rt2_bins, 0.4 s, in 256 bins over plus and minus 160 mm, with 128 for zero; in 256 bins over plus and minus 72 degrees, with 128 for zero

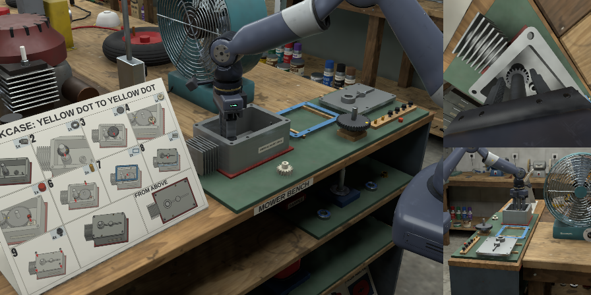R 602 130 77, 0 1 -100, 77 -64 0, 55. Base. Camera -48 1046 653, 52 -71 -48, -81 -59 0

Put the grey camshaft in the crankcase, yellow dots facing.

0 128 128 148 128 128 128 128 128 128 128
